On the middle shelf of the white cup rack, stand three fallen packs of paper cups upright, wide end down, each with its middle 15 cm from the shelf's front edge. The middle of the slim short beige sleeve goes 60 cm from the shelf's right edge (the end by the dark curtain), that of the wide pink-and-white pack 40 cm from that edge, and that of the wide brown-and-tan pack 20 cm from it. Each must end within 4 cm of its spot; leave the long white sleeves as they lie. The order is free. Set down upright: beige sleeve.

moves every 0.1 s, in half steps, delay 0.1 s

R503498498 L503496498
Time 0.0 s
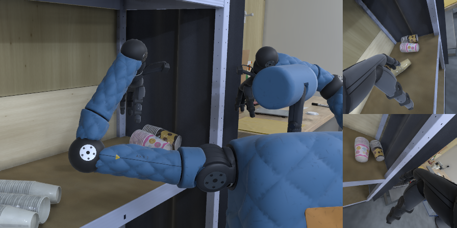C511 R567562595500600500480500598096t517487622i529606624m506607625r482607621e643539593 L474558546500600500520500402096t517513622i529394623m506393625r482393621e450572486

L498498497501498502500
L491498495505496503500e499510496
L487500493508494507500e499514493
L488496497512490511500e499514496
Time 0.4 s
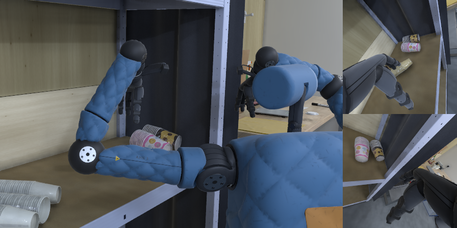C511 R567562594500600500480500598096t517487622i529606624m506607625r482607621e643539593 L472559545498600503523503403096t517513622i529394623m506393625r482393621e450574486

L487492506517484515500e497512502
L485496520519480518500
L482500535519480521500
L475516558512486521500
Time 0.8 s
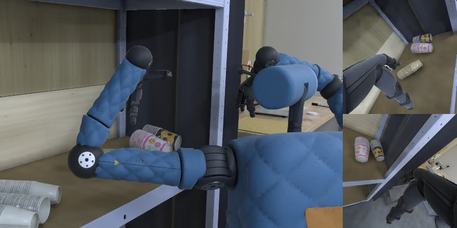C511 R567562594500600500480500598096t517487622i529606624m506607625r482607621e643539593 L467558551484597515534520408096t517513622i529394623m506393625r482393621e449577487

L469530576504492518500
L466540583496500511500
L467546580489508506500
R503496498 L465548579487512503500e513444474
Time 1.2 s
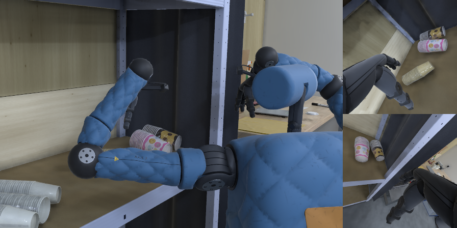C511 R567562595500600500480500598096t517487622i529606624m506607625r482607621e643539593 L459567568475596512533520408096t517513622i529394623m506393625r482393621e449574487

L465550579486514501500
L466554576484516500500
L467556575486516498500
L471552569489512499500
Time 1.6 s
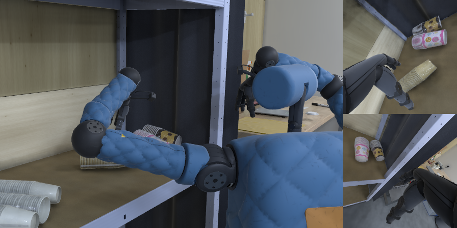C511 R567562595500600500480500598096t517487622i529606624m506607625r482607621e643539593 L451580585476597502523508403096t517513622i529394623m506393625r482393621e453559487

L476546560492510499500
L486536544
L494524528
L500510513
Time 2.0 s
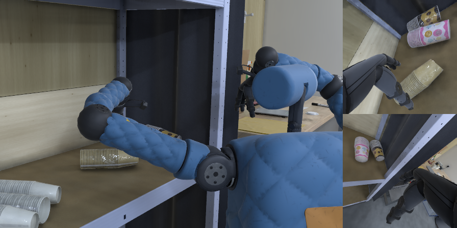C511 R567562595500600500480500598096t517487622i529606624m506607625r482607621e643539593 L447589595476597499518503402096t517513622i529394623m506393625r482393621e454553495

hold
hold
hold
hold
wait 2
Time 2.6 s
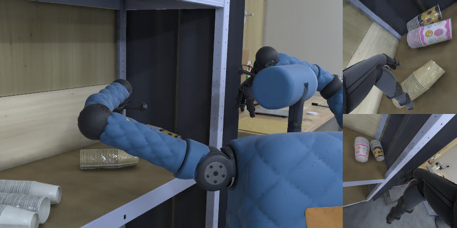C511 R567562595500600500480500598096t517487622i529606624m506607625r482607621e643539593 L447590596476597500518504402096t517513622i529394623m506393625r482393621e454553495

L505492496
hold
hold
hold
L502524499
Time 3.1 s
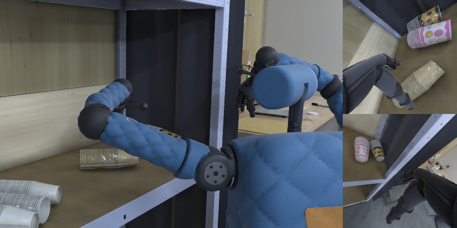C511 R567562595500600500480500598096t517487622i529606624m506607625r482607621e643539593 L447589596476597500518504402096t517513622i529394623m506393625r482393621e454553495

L500552503
L498568504
L497570502
L498562501
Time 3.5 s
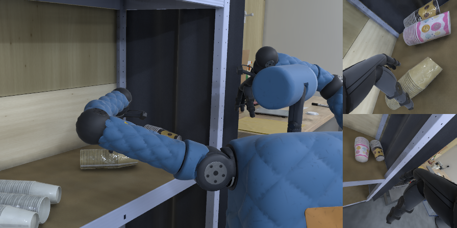C511 R567562595500600500480500598096t517487622i529606624m506607625r482607621e643539593 L447601597476597499518504402096t517513622i529394623m506393625r482393621e452559495

L500548500
L500530497
L500516497
hold
